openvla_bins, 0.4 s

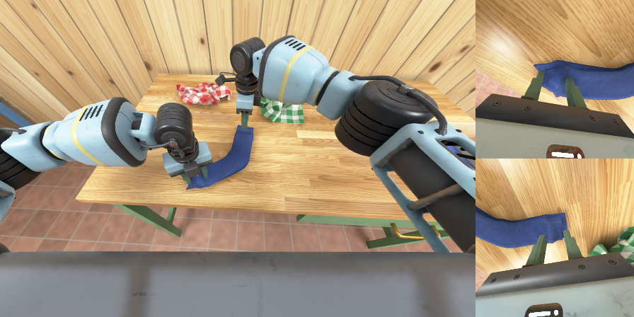R 26 -134 566, 0 58 82, 14 -81 57, 34. L -126 56 486, 0 57 82, 92 -32 22, 42. Base. Head 0 55. Camera 1247, 0 -57 -82

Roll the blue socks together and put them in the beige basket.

128 128 128 128 128 128 80 127 128 129 132 139 120 97 128 128 128 128 128
